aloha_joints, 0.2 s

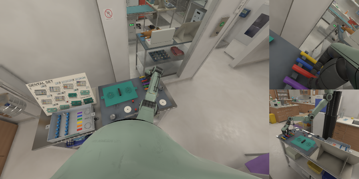R joints 24 38 57 20 -64 -36, 767 -218 907, 0 -1 -100, 99 13 0, 0, tips 19 43 148, 21 70 150, 8 52 85, -13 48 75. Torso joints 730. Base. Camera 102 -8 1699, 57 -6 -82, -11 -99 0
[0.418, 0.655, 1.001, 0.355, -1.109, -0.624, 0.00, 0.019, 0.043, 0.148, 0.021, 0.070, 0.150, 0.008, 0.052, 0.085, -0.013, 0.048, 0.075, 0.730, 0.000, 0.000, 0.000]

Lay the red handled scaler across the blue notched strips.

[0.399, 0.612, 1.174, 0.326, -1.227, -0.559, 0.00, 0.021, 0.051, 0.146, 0.023, 0.062, 0.147, 0.008, 0.052, 0.082, -0.013, 0.048, 0.072, 0.730, 0.000, 0.000, 0.000]
